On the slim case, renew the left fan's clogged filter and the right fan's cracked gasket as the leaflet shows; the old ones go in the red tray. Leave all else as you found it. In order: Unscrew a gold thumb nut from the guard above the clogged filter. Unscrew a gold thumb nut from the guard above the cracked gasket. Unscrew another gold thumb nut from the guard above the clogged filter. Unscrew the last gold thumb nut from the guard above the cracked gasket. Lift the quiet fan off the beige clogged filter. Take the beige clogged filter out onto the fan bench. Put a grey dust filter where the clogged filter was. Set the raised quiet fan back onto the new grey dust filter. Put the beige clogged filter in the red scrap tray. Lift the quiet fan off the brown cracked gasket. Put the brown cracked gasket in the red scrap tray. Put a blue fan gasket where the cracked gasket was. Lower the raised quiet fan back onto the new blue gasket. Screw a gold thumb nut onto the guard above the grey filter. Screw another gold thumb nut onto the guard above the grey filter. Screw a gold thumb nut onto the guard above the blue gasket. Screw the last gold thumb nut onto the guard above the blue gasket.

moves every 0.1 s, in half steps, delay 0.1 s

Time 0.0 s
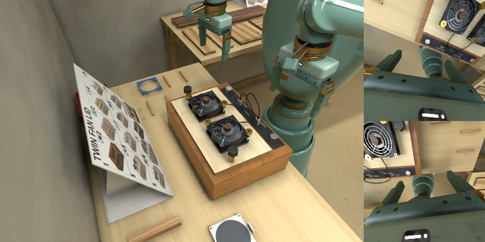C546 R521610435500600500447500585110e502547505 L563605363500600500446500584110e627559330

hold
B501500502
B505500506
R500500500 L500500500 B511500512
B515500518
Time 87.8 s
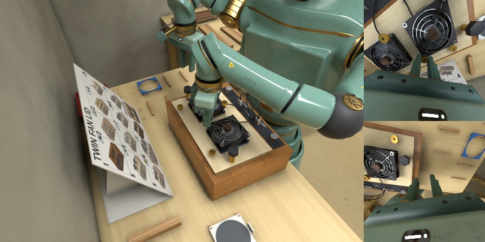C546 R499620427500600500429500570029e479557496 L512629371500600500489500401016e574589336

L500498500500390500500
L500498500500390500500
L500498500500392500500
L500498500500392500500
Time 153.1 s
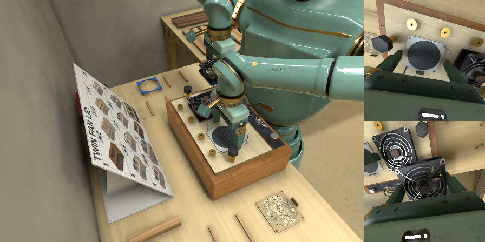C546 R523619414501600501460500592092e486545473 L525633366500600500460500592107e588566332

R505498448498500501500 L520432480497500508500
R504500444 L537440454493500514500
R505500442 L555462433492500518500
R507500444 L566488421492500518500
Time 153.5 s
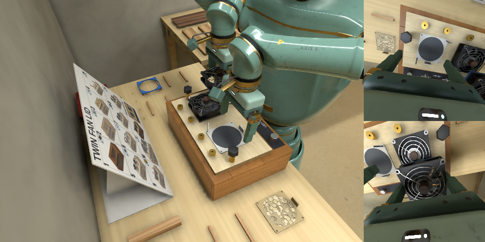C546 R524619402500600501460500592092e489546462 L533621357490599496460500592107e603561327

R505498442 L571498414492500518500
R504496441 L572498413492500518500
R505496439 L571496417493500517500
R505498439 L570498420492500518500
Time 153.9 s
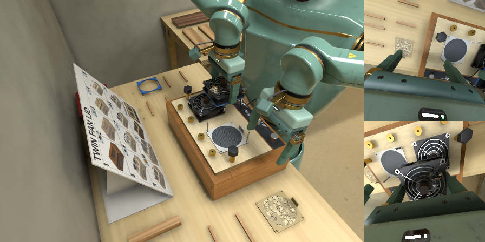C546 R525619388500600501460500592092e493547451 L548620338476597490461499592107e630569320

R502500442498502501500 L560526429490500519500
R501500443 L545560442490500519500
R501500443 L525588462490498519500
R502500445 L508600482492498518500e542554503
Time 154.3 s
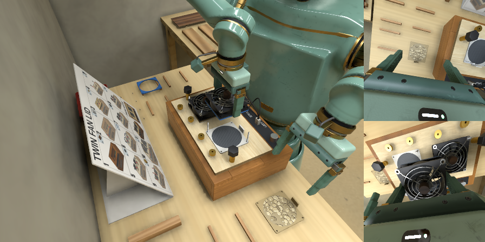C546 R526619375500600501461499592092e497550440 L558632325462591484460500592107e650583319

R502504451 L502602493492500515500
R504510459 L503594495495500512500
R502518475 L503574497498500507500
R501526489 L503550500
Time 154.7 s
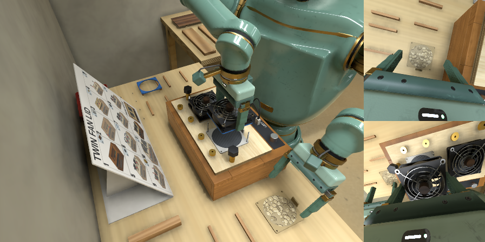C546 R527622366500600500461499592092e501554433 L559652323454587480460500592107e653592319

R499528496 L501526502
R500522500
R501512502
hold
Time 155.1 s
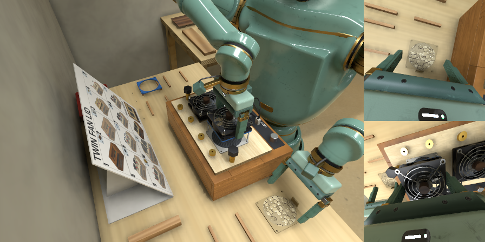C546 R526627366500600500460500592092e500557431 L559656323454587480460500592107e653593319

hold
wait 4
R498500501
R497504500
R497510500
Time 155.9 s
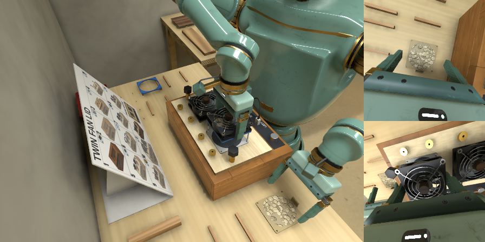C546 R526628366500600500461500592092e500557431 L559655323454587480460500592107e653593319

R498512501
R500508500
hold
hold
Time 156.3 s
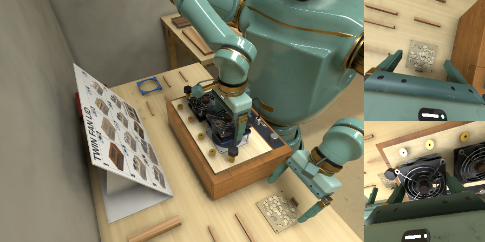C546 R526629365501600499460501592092e499558431 L559655323454587480460500592107e653593319

R498506501 L500500500
hold
hold
L500500500
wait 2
R500496500
R500484500
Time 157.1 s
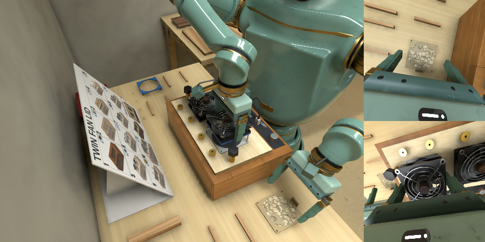C546 R526629366500600500460500592092e500558431 L559656323454587480460500592107e653594319

R500486500
hold
hold
hold
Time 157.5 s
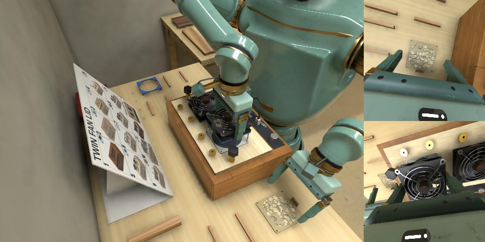C546 R526627365500600500461500592092e500557431 L559656323454587480460500592107e653593319

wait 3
R501498502
R501500504
R501506504
R501512502
R501510502
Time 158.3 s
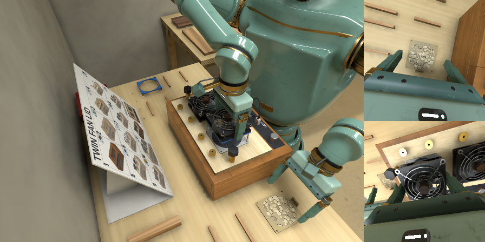C546 R526629366500600500461500592092e500557431 L559656323454587480460500592107e653593319

R501504502
hold
hold
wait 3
R501514502 L500512497
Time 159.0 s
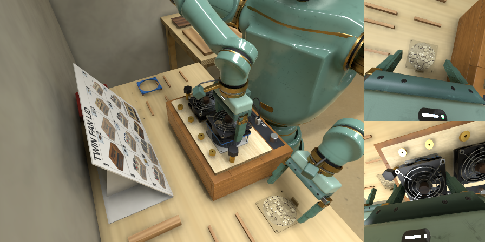C546 R526629366500600500461500592092e499558431 L559656323454587480460500592107e653594319

R500530500 L502524493
R500536500 L502532496
R500532503 L502534499
R500522503 L502534499
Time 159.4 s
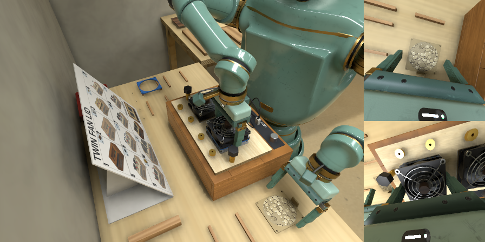C546 R526637366500600500461500592092e498561430 L559662322454587480460500592107e652596319

R498512501 L502528499
R501504502 L501514502
hold
hold
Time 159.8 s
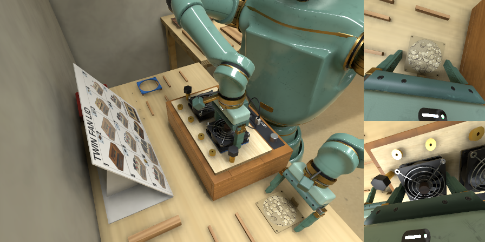C546 R526638366500600500460500592092e498562429 L559666322454587480460500592107e652597319

R501502502500500500516 L500500500500500500460
L500500500498500501460
L501498502498500501460
L501500502500500500490
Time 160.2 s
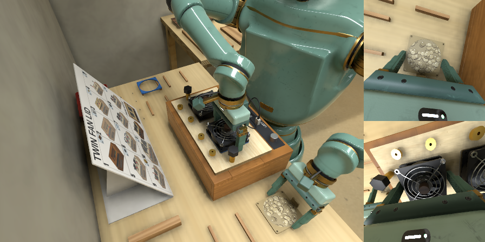C546 R526639366500600500460500592108e498563429 L559666322454586480460500592090e652597319

L500500500500500500490
L500498500500500500490
hold
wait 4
R500482503 L500490500
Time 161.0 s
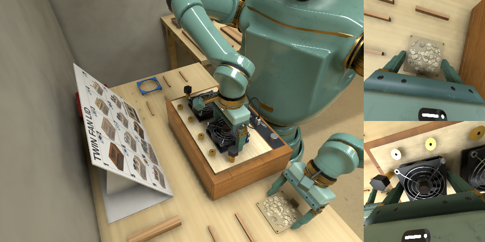C546 R526639366500600500460500592108e498562429 L559666322454586480460500592090e652597319

R500462503 L500480500
R501444502 L501470502
R501434502500494503500 L500462500500502500500
R498436501497462508500 L495440497500508500500e505474503
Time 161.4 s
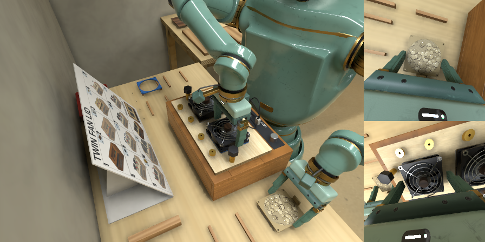C546 R526629366500600500460500592108e499557432 L559661322454586480460500592090e653596319

R497444505492432512500 L489418496500514500500
R493460514491430514500 L489402499500516500500
R493478519489442512500 L491396505499518498500
R493484525488446508500 L492394507499520498500
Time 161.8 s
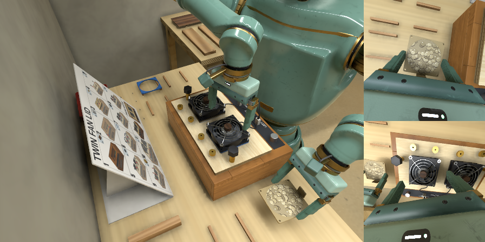C546 R525619368493599492424500565108e495555437 L557643321452586485470500595090e655589320

R494482529490448506500 L491398508500522500500
R494484532490448506500 L488408516500524500500
R493486535488446505500 L485424529500528500500
R492488534487446503500 L474456552502538499500e472472495
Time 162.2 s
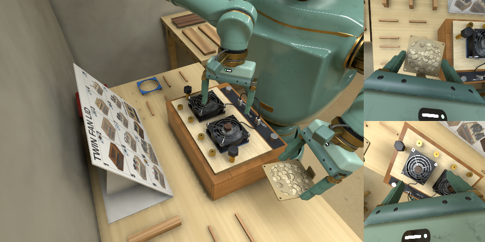C546 R524616374493598480404500529108e486559447 L555622324450586493488501599090e653583320

R492488534487448501500 L464480574502548499500
R494488532489448499500 L455492585500550500500
R496488532487446498500 L452494590501552502500
R498488534487446498500 L454498593501552502500
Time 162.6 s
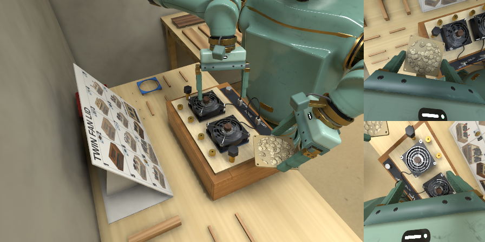C546 R522613381503595469401500488108e476568458 L546617340452587511523500597090e641578318

R498486534489448496500 L456498595500552500500
R499488533489450494500 L457496594500554500500
R498490528490456495500 L457494591501552502500e415492503
R499494517495474497500 L460498585501548502500e416496507
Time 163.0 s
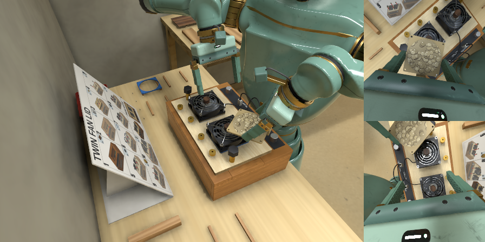C546 R521610388520591465413500451108e471577467 L537617361460587529560500580090e622576317

L465502576501546502500e417502512
L473502561501536502500e434500513
R500498500500500500500 L482500543501524502500e454500511
R501498502 L491500524e476504505
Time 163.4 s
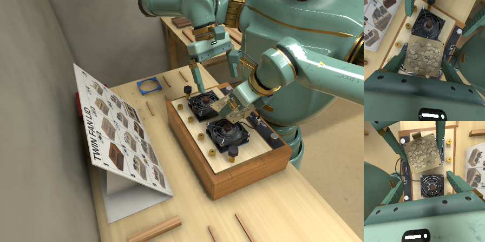C546 R521610390523591465417500445108e470578468 L529617376471587541581500558090e608576320

hold
L503498500500500500500
hold
hold
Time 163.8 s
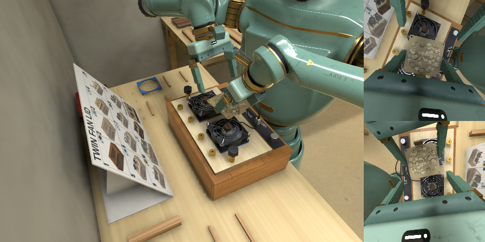C546 R521610390523591465417500445108e470578468 L529617378472586542583500555090e607576320

hold
hold
R506510492
R511522482
R514526480
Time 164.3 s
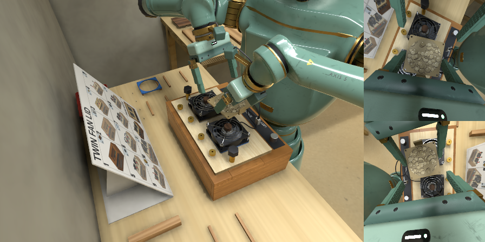C546 R522611389523591465417500445108e470579466 L529617378472587542583500556090e607576320

R514524480
R514522482
R511520485
R505510490
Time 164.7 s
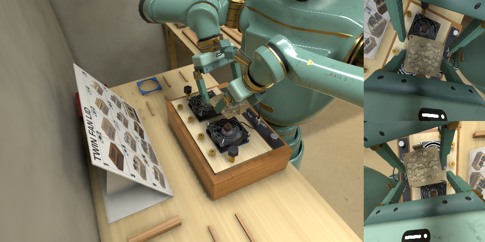C546 R525617384523591465417500445108e471582461 L529617378472587542583500556090e607576320

hold
hold
R501500502500502500460
R501500502500502500460
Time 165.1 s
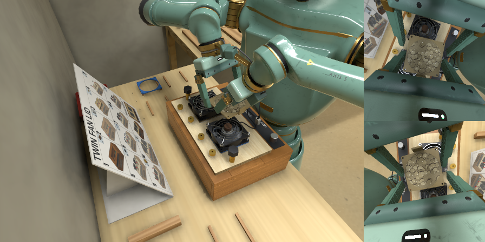C546 R525618383523591465417500445108e471582461 L529617378472587542583500556090e607576320

R501498502500500500460
R501498502500498500490
R501498502498500501490
R501498502498500501490
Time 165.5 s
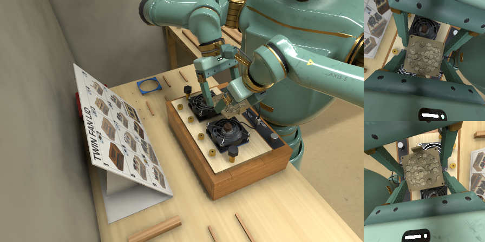C546 R525618383523591465416500445091e471582461 L529617378472586542583500556090e607576320

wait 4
L500500500500500500516
hold
hold
hold
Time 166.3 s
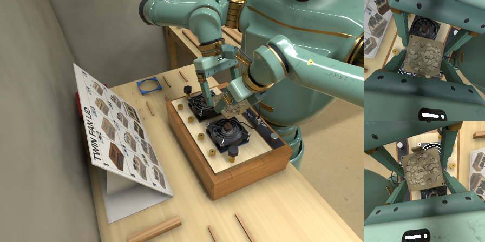C546 R525618383523591465416500446091e471582461 L529617378472586542583500555090e607576320

hold
hold
hold
hold
L501494502
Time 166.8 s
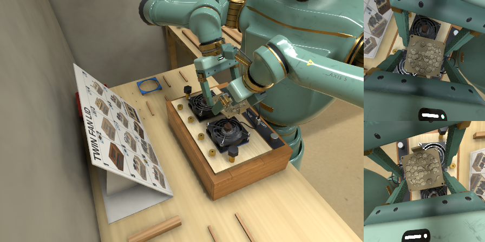C546 R525618383523591464416499445091e471582461 L528617378472586542583500556106e607576320

L501486502
R494498511 L501478502
R480496528 L501472502
R463492551500506500500 L494480508496488498500
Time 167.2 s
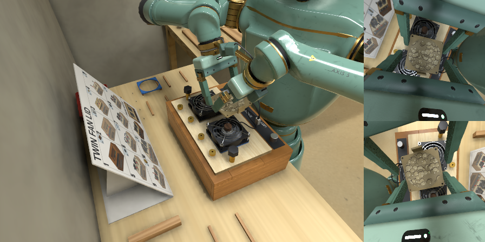C546 R523617386523591464416499445091e470582464 L529613378472586542583500556106e607574321

R444490573502516499500 L485498519489466491500
R429494583502526499500 L479510524487452488500
R415498585500536500500 L479514524485448486500
R414504584501542502500 L479516521487448485500
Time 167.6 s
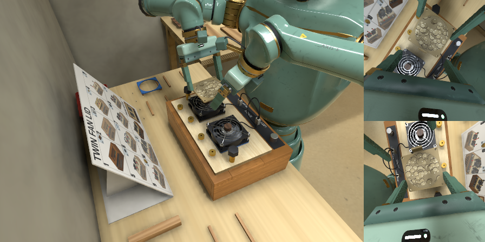C546 R508616403516590460407500462091e468584488 L524614382469592524561500579106e601563327

R417510584503542500500 L477516523490446482500
R419510587503544500500 L476516521493446483500
R419506587501544502500 L477514523493448483500
R419506587501542502500 L480514523494448481500e451454575
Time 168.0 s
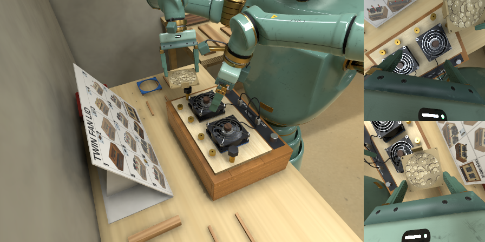C546 R490618421502590457400500494091e474587513 L519618387476597506525500597106e589552340

R415508588502542499500 L481514524497446481500
R412510585502544499500 L481514527500446482500
R410510579501546502500 L481516527501448480500
R404512563501548502500 L481514524503450482500e453514544
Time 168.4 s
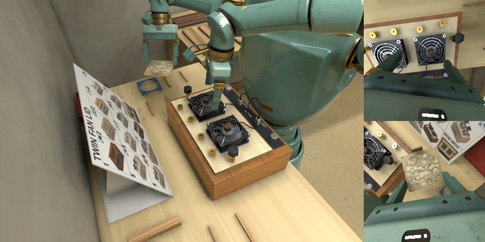C546 R471620439489591459403500526091e484592531 L515622392490600498484500599106e579547356

R391518545501548502500 L484512524504454483500e455532524
R384528525501548502500 L489510518505466488500e468528512
R380536509501546502500 L494504508503484495500e486514505
R382540499500546503500 L500500503
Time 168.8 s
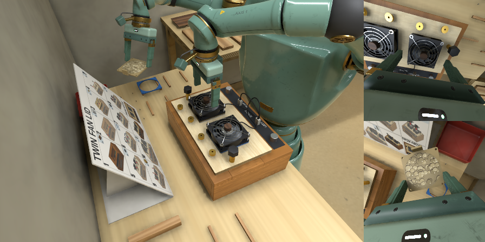C546 R446626446476591466419500558091e484593530 L512624396500600500460500591106e572552360

R387544493500544503500
R387544487500544503500
R383544485500544503500e462500435
R390540487500542503500e463500431
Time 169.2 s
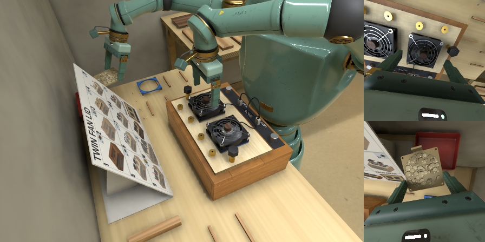C546 R421636444467591476442500581091e476594519 L512624396500600500460500592106e572551359

R401538491500542503500e469504434
R427540492500532503500
R461540495
R489530499500504503500
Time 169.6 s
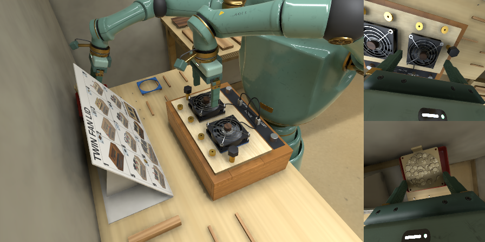C546 R405645442462591484461500592091e471596508 L512624396500600500460500592106e572552359

R498514501
hold
hold
hold
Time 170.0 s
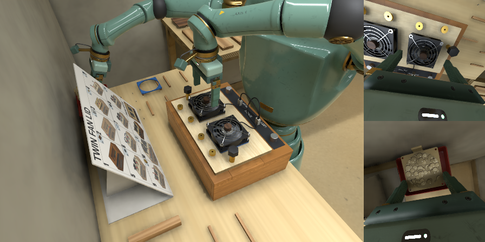C546 R404647442461591484461500592091e471596508 L512624396500600500460500592106e572552359

hold
hold
R502496499 L503500500
hold
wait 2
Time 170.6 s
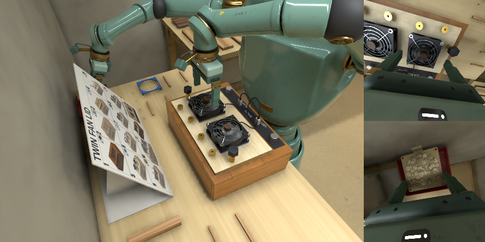C546 R404647442461591484461500592091e471596508 L512624396500600500460500592106e572552359

R506514500 L503514500e495512491
R508530501500498500500 L503530500e488530481
R507538502 L504538499
R504542502 L504540499
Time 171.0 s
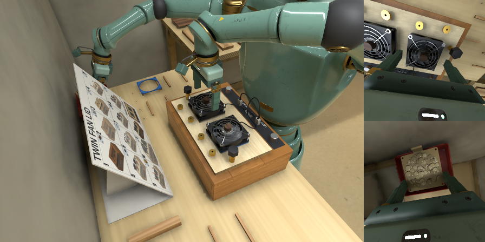C546 R406652442461591484460500592091e472598508 L513629396500600500460500592106e570556356

R503542500 L503534500
R502542499 L501530502
R499536498 L501518502
R500530497
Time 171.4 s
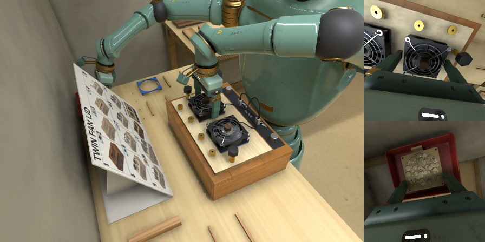C546 R405661442461591484460500592091e471601507 L513636396500600500460500592106e569559356

R502522499
R503514500 L502498499
R503508500
hold
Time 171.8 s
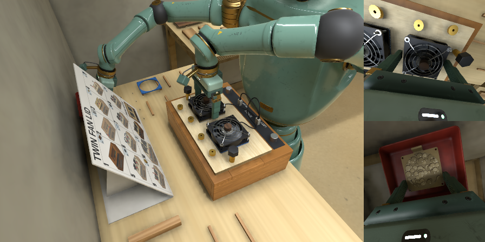C546 R406665442461591483460500592091e471602507 L513636396500600500460500592106e569559356

hold
R501498502500500500514 L501500502500502500460
R500498500500500500511 L501500502500502500460
L500498500500500500460
L500498500500500500490
